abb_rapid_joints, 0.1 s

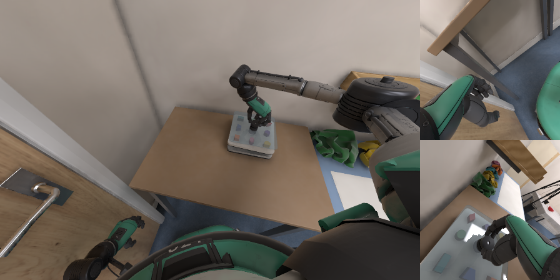R joints 81 47 -89 81 68 -115 156, 481 -354 920, 0 0 -100, -55 -83 0, 28, tips 16 24 124, 24 67 126, 7 69 126, -10 43 56, -22 42 51. L joints -36 32 -7 108 34 -27 -20, 245 238 644, 0 1 -100, -88 47 1, 40, tips 15 -19 125, 21 -74 125, 4 -74 125, -12 -75 122, -27 -77 109. Torso joints 302. Base. Camera 105 -23 1351, 60 -19 -78, -28 -96 2
T_ROB_R: MoveAbsJ [80.7,47.5,-88.6,81.3,68.0,-114.6,156.0], vmax, fine, tool0;
T_ROB_R: g_MoveTo 28.4;
T_ROB_R: Set_thumb [15.6,24.4,124.2];
T_ROB_R: Set_index [24.4,66.5,125.5];
T_ROB_R: Set_middle [6.8,69.1,125.6];
T_ROB_R: Set_ring [-10.4,42.7,55.9];
T_ROB_R: Set_little [-22.2,42.1,51.0];
T_ROB_L: MoveAbsJ [-36.4,32.2,-7.4,108.4,34.1,-27.3,-20.2], vmax, fine, tool0;
T_ROB_L: g_MoveTo 40.2;
T_ROB_L: Set_thumb [14.8,-19.1,124.6];
T_ROB_L: Set_index [20.9,-74.3,125.3];
T_ROB_L: Set_middle [4.1,-74.3,125.1];
T_ROB_L: Set_ring [-12.4,-74.9,121.7];
T_ROB_L: Set_little [-27.4,-77.0,109.2];
Set_torso [301.6];
Set_base [0.0,0.0,0.0];

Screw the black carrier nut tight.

T_ROB_R: MoveAbsJ [80.8,47.9,-88.9,82.5,67.4,-114.2,155.0], vmax, fine, tool0;
T_ROB_R: g_MoveTo 29.1;
T_ROB_R: Set_thumb [15.5,23.4,124.2];
T_ROB_R: Set_index [24.4,67.6,125.5];
T_ROB_R: Set_middle [6.3,69.7,125.6];
T_ROB_R: Set_ring [-10.8,43.0,56.4];
T_ROB_R: Set_little [-21.8,42.1,51.0];
T_ROB_L: MoveAbsJ [-36.4,32.3,-7.4,108.4,34.1,-27.2,-20.2], vmax, fine, tool0;
T_ROB_L: Set_thumb [15.4,-19.1,123.8];
T_ROB_L: Set_index [20.9,-74.7,125.3];
T_ROB_L: Set_middle [4.1,-74.9,124.8];
T_ROB_L: Set_ring [-12.4,-75.1,121.7];
T_ROB_L: Set_little [-27.5,-76.9,109.3];
Set_base [0.0,0.1,0.0];
